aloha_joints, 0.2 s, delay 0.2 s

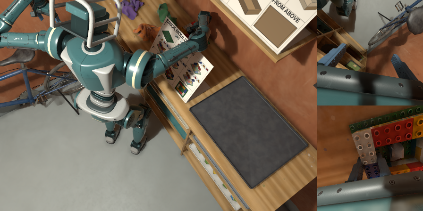R joints 92 37 -122 54 111 -67 49, 584 -357 51, 0 1 -100, 59 81 1, 31. L joints 91 115 -63 135 110 -110 23, 200 424 277, 0 0 -100, 0 100 0, 110. Torso joints 415. Base. Camera -493 -530 1320, 39 17 -91, 39 -92 0
[1.595, 2.005, -1.100, 2.354, 1.924, -1.916, 0.408, 1.00, 1.613, 0.645, -2.125, 0.951, 1.936, -1.168, 0.848, 0.28, 0.415, 0.000, 0.000, 0.000]

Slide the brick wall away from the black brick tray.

[1.595, 2.005, -1.100, 2.354, 1.924, -1.916, 0.408, 1.00, 1.612, 0.644, -2.124, 0.947, 1.937, -1.169, 0.846, 0.42, 0.415, 0.000, 0.000, 0.000]
